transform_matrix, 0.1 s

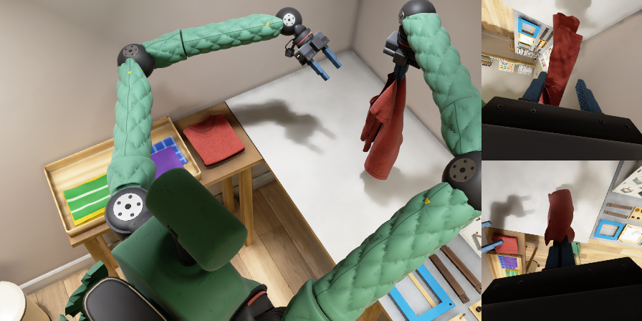R 857 -46 556, 0 0 -100, 6 -100 0, 3. L 859 174 434, 4 -85 -53, 100 1 5, 55. Base. Camera -186 -426 1620, 41 40 -82, 67 -75 -4
right matrix: 0.998 0.056 -0.003 0.857 0.056 -0.998 -0.002 -0.046 -0.003 0.002 -1.000 0.556; gripper: 0.003
left matrix: 0.038 0.999 0.039 0.859 0.528 0.013 -0.849 0.174 -0.848 0.053 -0.527 0.434; gripper: 0.055
base: 0.000 0.000 0.000

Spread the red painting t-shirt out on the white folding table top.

right matrix: 0.998 -0.066 -0.004 0.857 -0.066 -0.998 -0.003 -0.046 -0.004 0.003 -1.000 0.557; gripper: 0.004
left matrix: 0.022 0.997 0.070 0.852 0.505 0.050 -0.862 0.170 -0.863 0.054 -0.502 0.430
